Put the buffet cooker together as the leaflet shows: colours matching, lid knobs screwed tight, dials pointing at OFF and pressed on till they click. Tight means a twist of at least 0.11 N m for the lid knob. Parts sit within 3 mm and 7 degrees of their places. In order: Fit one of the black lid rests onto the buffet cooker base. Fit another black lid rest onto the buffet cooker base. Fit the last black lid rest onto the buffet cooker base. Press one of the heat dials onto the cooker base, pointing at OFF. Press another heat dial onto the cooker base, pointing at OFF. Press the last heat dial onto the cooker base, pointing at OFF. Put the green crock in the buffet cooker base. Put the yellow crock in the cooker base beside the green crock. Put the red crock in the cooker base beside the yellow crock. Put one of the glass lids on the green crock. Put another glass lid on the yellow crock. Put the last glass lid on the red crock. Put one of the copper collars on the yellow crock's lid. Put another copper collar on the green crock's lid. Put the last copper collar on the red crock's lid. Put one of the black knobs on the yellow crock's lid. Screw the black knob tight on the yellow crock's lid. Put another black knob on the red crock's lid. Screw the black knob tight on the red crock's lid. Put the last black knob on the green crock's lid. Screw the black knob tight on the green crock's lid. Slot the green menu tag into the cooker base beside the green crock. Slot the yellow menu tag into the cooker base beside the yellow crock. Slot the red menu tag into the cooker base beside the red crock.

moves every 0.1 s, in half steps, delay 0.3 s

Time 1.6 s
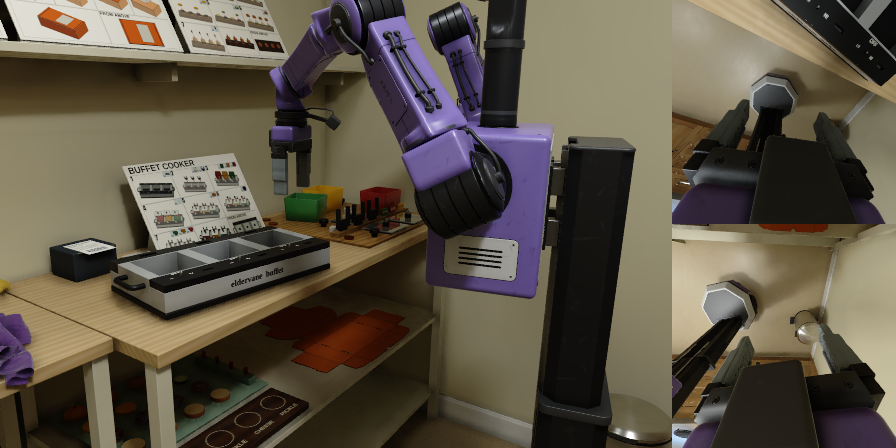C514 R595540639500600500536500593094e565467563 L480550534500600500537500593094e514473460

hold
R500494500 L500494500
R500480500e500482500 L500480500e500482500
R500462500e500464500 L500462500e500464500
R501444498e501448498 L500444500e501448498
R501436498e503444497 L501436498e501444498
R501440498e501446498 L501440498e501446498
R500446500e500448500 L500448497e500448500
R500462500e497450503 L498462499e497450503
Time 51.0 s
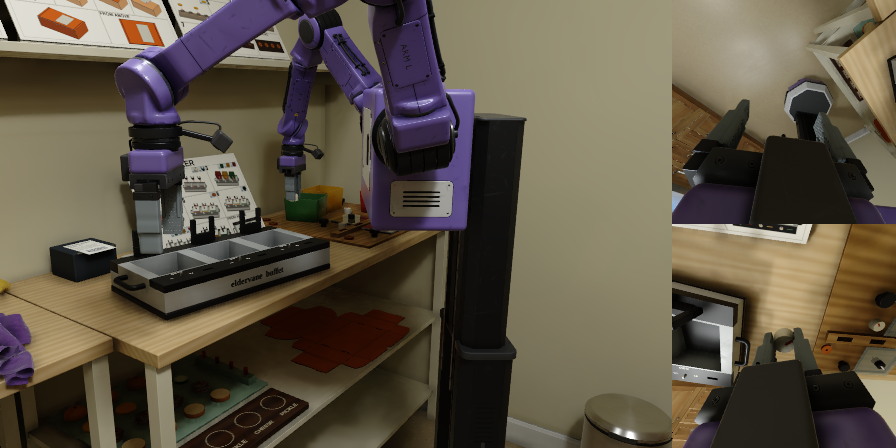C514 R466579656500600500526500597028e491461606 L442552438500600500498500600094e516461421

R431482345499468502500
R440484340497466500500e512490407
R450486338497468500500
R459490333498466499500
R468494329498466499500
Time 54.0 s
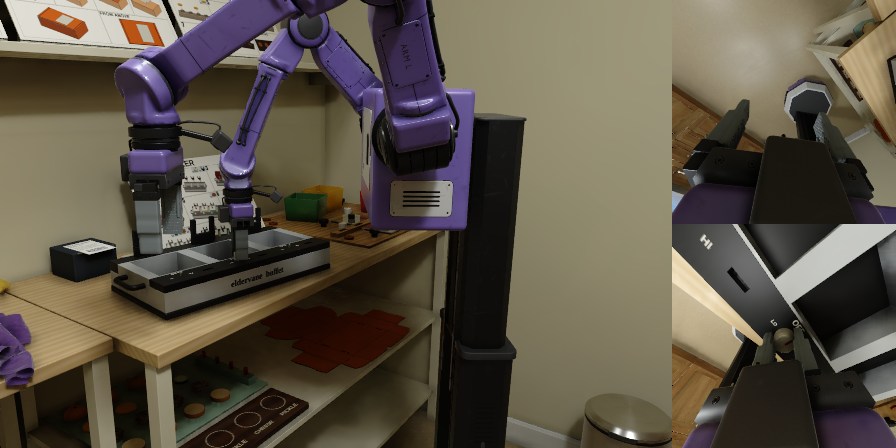C514 R447595558500600499463501593028e485466566 L442552438500600500498500600094e516461421

R500500500
hold
R501500498
hold
hold
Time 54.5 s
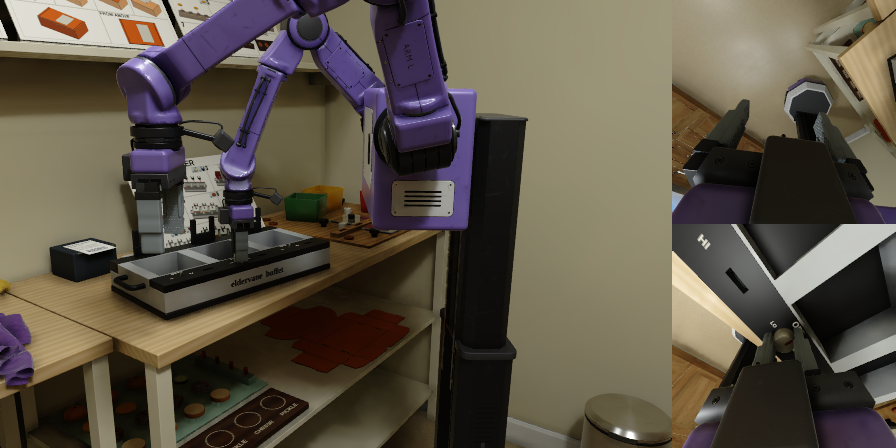C514 R447596558500600499463500593028e484466566 L442552437500600500498500600094e516461421

hold
R501500498500500500515
R501500498500500500514
hold
hold
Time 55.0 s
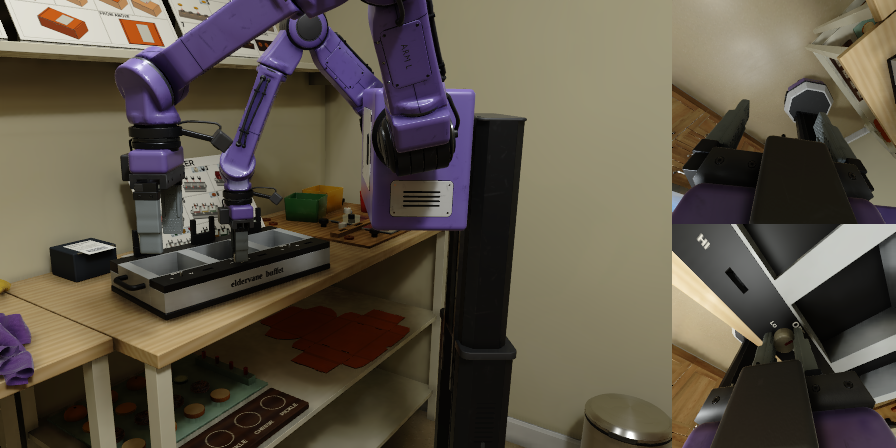C514 R447596558500600499463500593043e484466565 L442552438500600500498500600094e516461421

hold
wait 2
R500480500
R499458504
R494428522500502500500
R489412546500504500500
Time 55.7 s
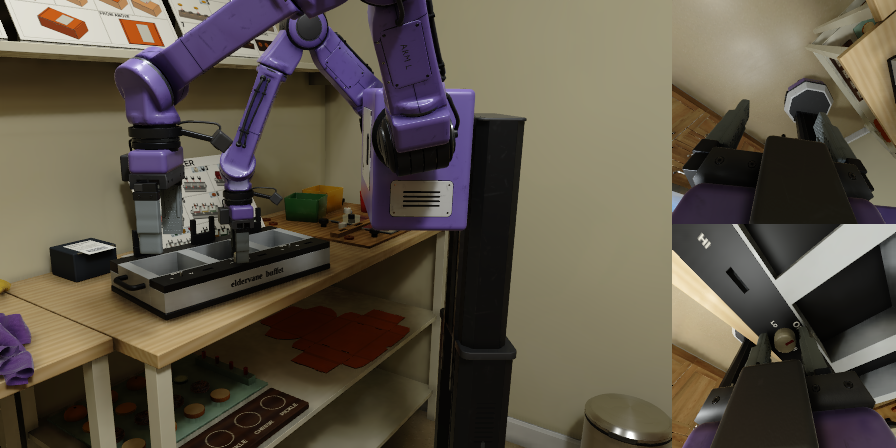C514 R447595558500600499463500593042e485466565 L442552437500600500498500600094e516461421

R482414585501510498500
R477428618500514497500
R478450642500520497500
R483466654500522500503
R490480661501522498500
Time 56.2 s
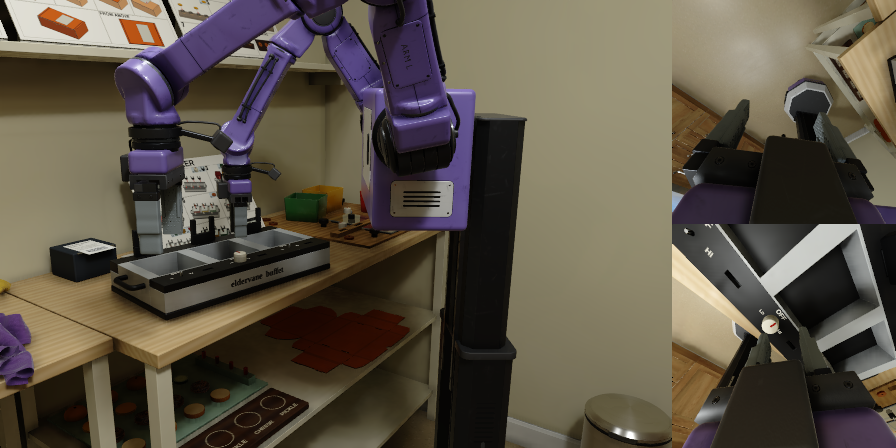C514 R445579569500600500467500594042e494456574 L442552437500600500498500600094e516461421

R499488663503522500495
R508496663501522498500
R516500662503524500500
R525506664503522500500
R532508662503522500500e504512569
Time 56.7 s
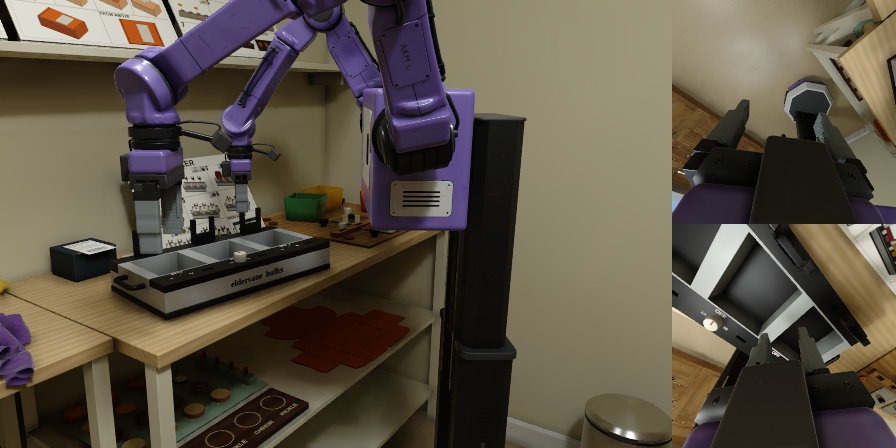C514 R443574602500600499482501598040e495455591 L442552437500600500498500600094e516461421

R539510660503522500500
R547512657503522500503
R555514653503522500500
R562516651503524500494
R569516650501524498500
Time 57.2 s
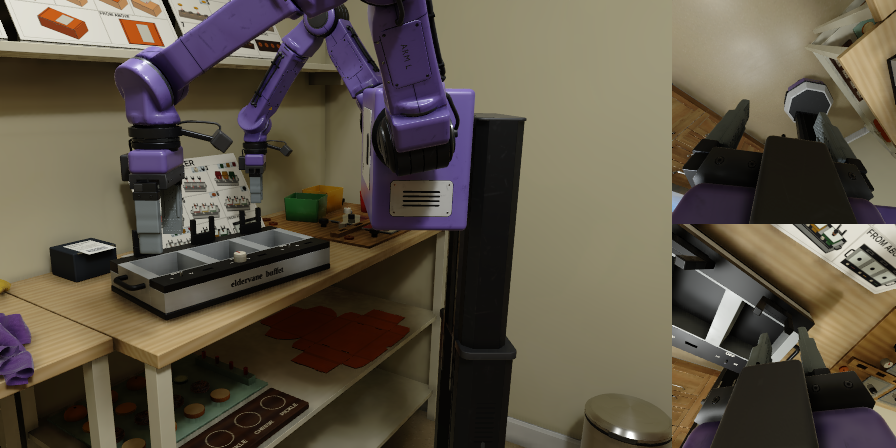C514 R449576635500600499498501600043e497457607 L442552437500600500498500600094e516461421

R576518648501522498500
R583520643503522500500
R589522638503522500500
R595526632503522500500e527536563
R600528629503522500500e518540558
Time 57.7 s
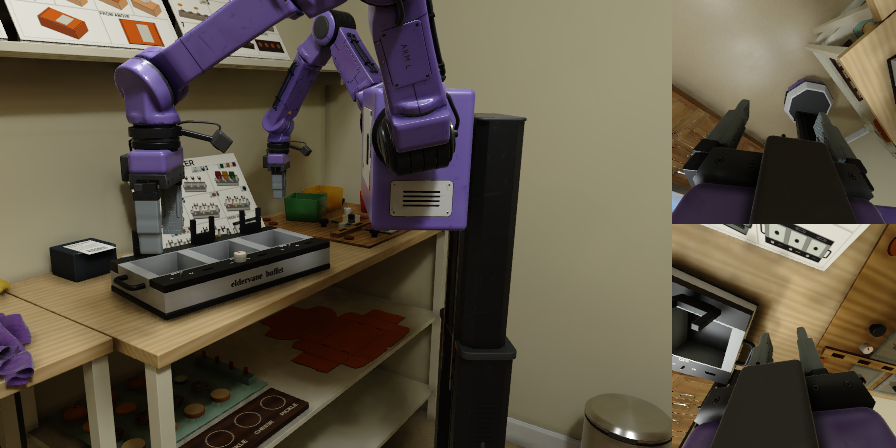C514 R463579665500600499514501599037e502463624 L442552438500600500498500600094e516461421

R607532621501522498500e511544552
R611534617501522498500e511548552
R614542609503522500500e510556553
R617550603503522500500e520562557
R614566591503518500500e524572561
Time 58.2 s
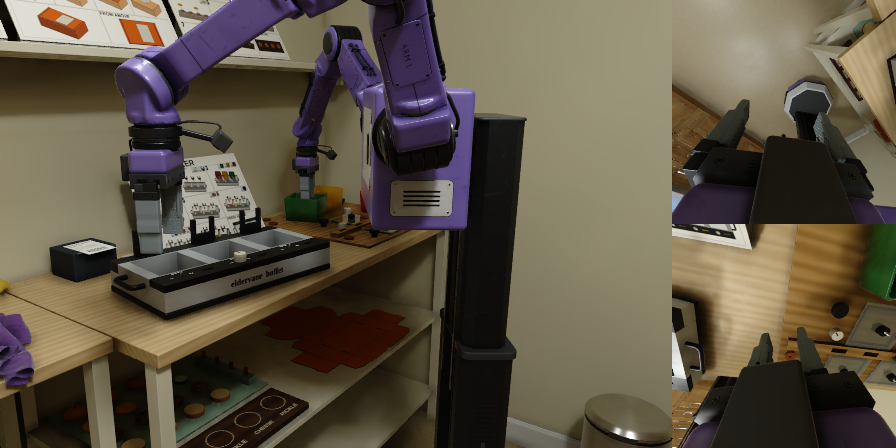C514 R484585691500600499530501595037e507471636 L442552437500600500498500600094e516461421

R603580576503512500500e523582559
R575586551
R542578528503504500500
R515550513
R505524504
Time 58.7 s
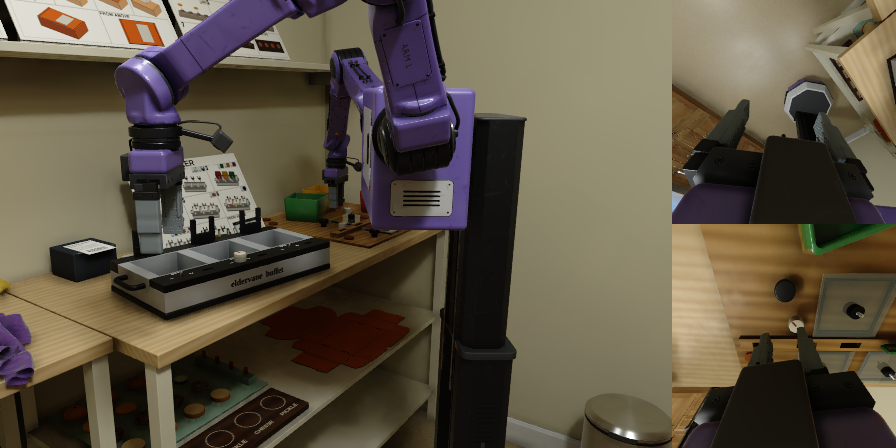C514 R506599709500600499540501591037e511486648 L442552438500600500498500600094e516461421

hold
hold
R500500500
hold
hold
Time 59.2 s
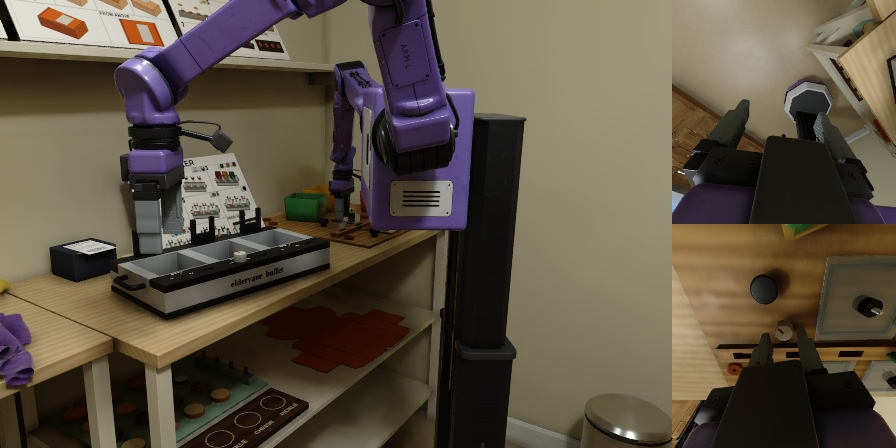C514 R508605710500600500541500591037e512491651 L442552437500600500498500600094e516461421

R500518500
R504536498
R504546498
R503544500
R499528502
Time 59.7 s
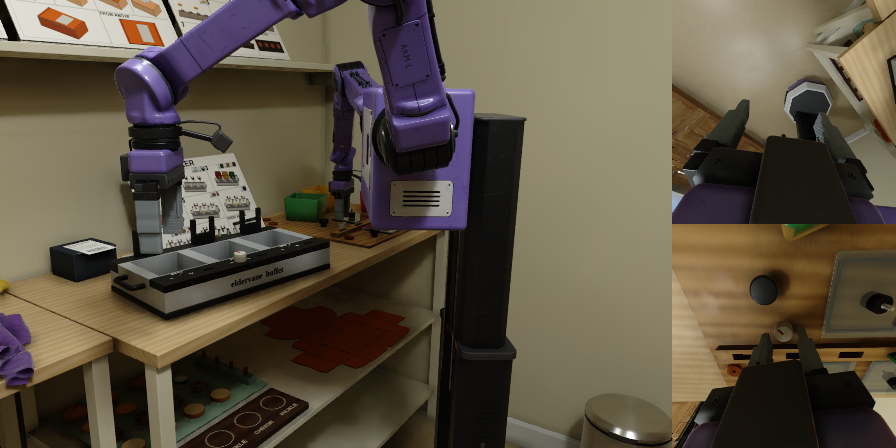C514 R508608710500600500541500591037e512493652 L442552437500600500498500600094e516461421

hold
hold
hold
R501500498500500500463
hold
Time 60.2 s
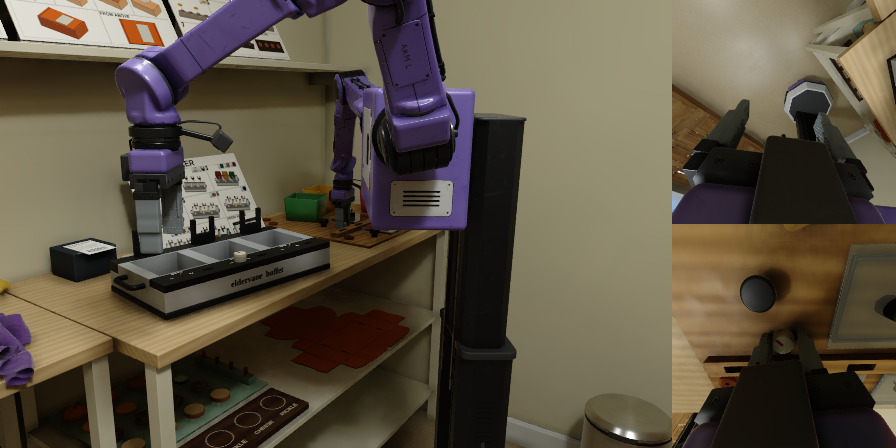C514 R508614710500600500541500591037e513497653 L442552438500600500498500600094e516461421

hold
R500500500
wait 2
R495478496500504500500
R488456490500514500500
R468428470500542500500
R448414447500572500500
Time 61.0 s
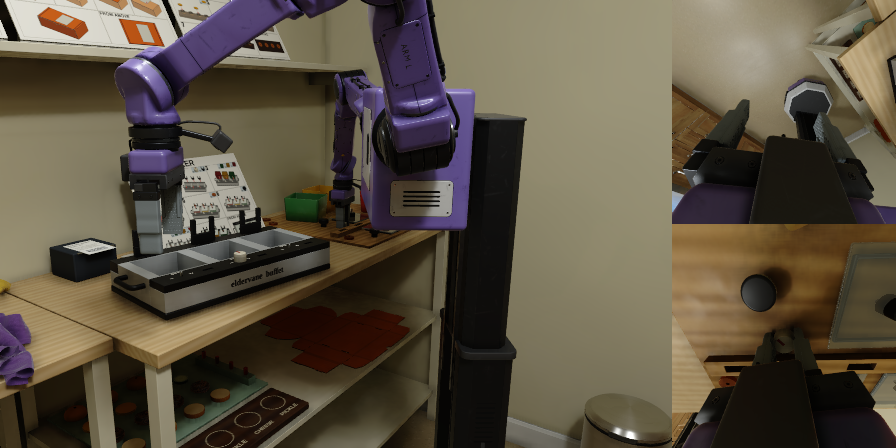C514 R508614710500600500541500591028e513497653 L442552437500600500498500600094e516461421

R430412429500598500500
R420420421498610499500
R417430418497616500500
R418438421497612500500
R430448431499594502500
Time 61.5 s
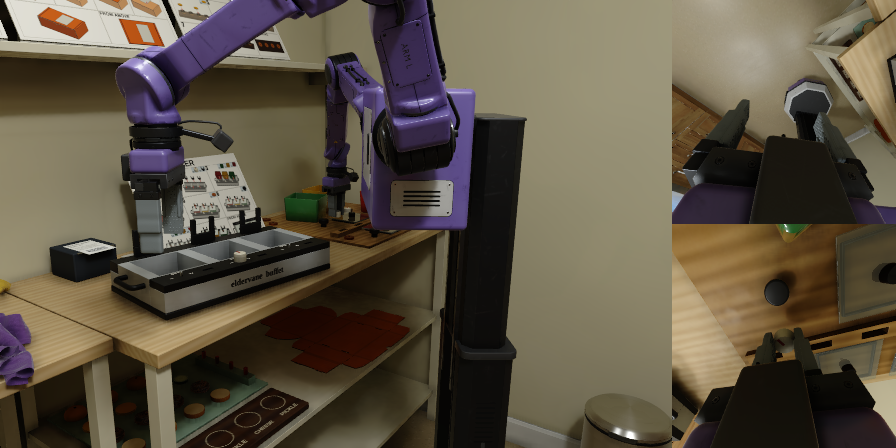C514 R500599702500600501575499566028e502481642 L442552438500600500498500600094e516461421

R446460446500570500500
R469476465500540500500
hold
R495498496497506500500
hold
